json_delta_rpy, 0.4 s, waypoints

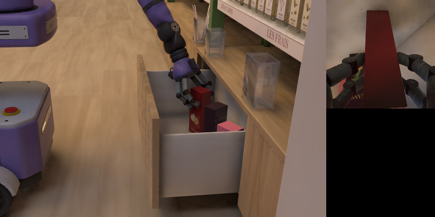R 605 49 198, 35 -45 -82, 84 54 6, 36, tips 18 -26 146, 18 26 147, -18 26 146, -18 -26 147. Camera 337 -1068 675, 12 91 -40, 99 -13 1

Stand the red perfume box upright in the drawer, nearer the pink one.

{"arm": {"position": {"x": -0.1, "y": -0.2, "z": 4.3}, "grip": 0.15, "thumb": {"thumb_x": 0.0, "thumb_y": 17.5, "thumb_z": -6.2}, "index": {"index_x": 0.0, "index_y": -27.0, "index_z": -10.0}, "middle": {"middle_x": 0.0, "middle_y": -24.9, "middle_z": -9.6}, "ring": {"ring_x": 0.0, "ring_y": 27.0, "ring_z": -10.0}}}
